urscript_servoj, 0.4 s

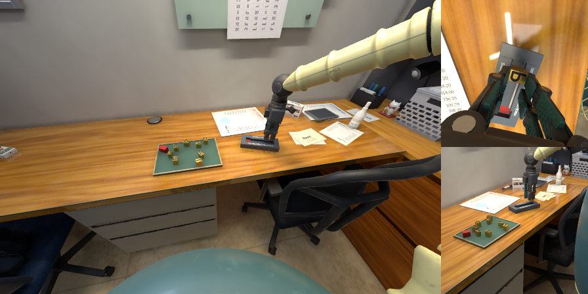R joints 143 29 27 107 133 56 137, 719 -220 80, 0 1 -100, -99 16 0, 25. Torso joints 426. Camera 135 2 511, 74 2 -67, 3 -100 0
servoj([2.4954, 0.5051, 0.4712, 1.8622, 2.3179, 0.9825, 2.3933])
rq_move(197)
set_torso([0.426])

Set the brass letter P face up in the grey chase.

servoj([2.4922, 0.5027, 0.4689, 1.8639, 2.3133, 0.9763, 2.3948])
rq_move(255)
